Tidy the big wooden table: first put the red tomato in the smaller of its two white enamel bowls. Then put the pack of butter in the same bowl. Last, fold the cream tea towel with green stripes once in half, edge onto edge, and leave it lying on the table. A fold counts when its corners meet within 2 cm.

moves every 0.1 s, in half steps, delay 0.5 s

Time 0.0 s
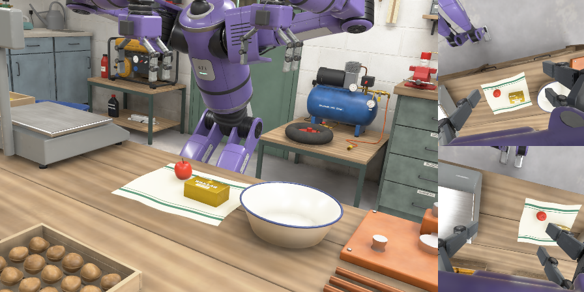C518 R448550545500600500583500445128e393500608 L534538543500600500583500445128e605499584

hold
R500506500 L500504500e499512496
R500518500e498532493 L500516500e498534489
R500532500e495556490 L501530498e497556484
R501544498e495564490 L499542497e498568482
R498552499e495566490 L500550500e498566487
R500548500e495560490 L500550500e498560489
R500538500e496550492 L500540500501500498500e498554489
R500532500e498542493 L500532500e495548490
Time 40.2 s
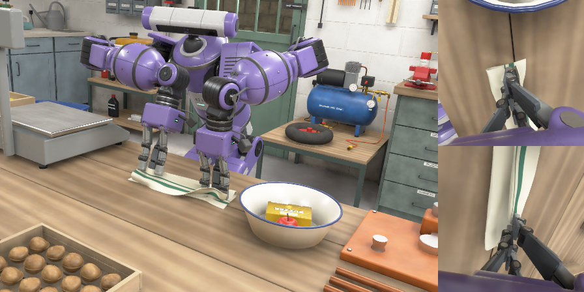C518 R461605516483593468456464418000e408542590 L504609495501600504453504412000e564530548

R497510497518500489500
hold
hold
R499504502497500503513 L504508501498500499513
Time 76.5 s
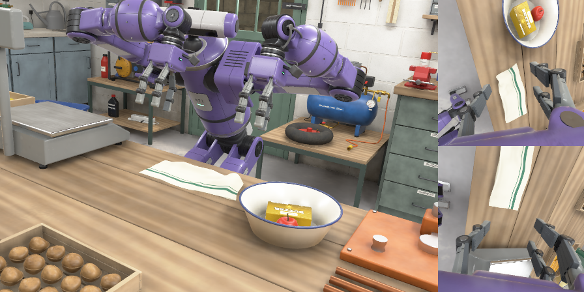C518 R460569552483594470454466418090e394522604 L528569515483594470454466418090e602550574

hold
hold
hold
hold
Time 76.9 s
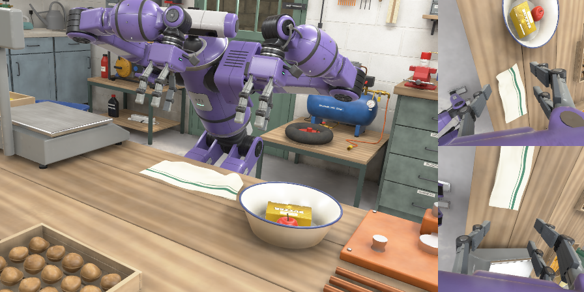C518 R460569552483594470454466418090e394522604 L528569515483594470454466418090e602549574

hold
hold
hold
hold
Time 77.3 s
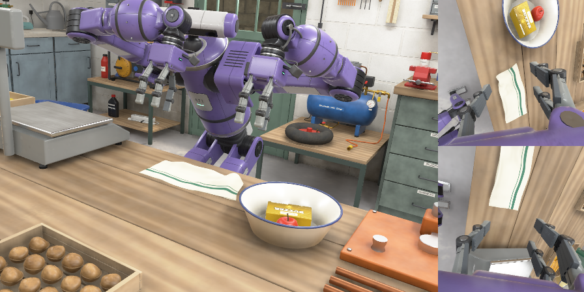C518 R460569552483594470454466418090e394522604 L528569515483594470454466418090e602549574

done
